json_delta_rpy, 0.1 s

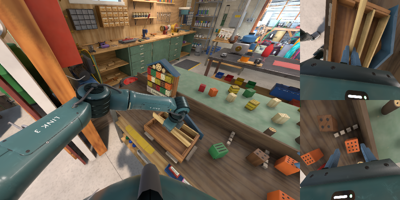R 293 -638 111, 17 13 -98, 59 -81 0, 64. L 458 -110 99, 20 5 -98, 69 -71 11, 7. Base. Head 0 40. Camera 114 0 587, 77 0 -64, 0 -100 0

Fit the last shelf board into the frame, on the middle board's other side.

{"left": {"position": {"x": -0.5, "y": 1.0, "z": -1.5}, "rotation": {"roll": -0.5, "pitch": -0.4, "yaw": -0.2}, "grip": 0.00}}
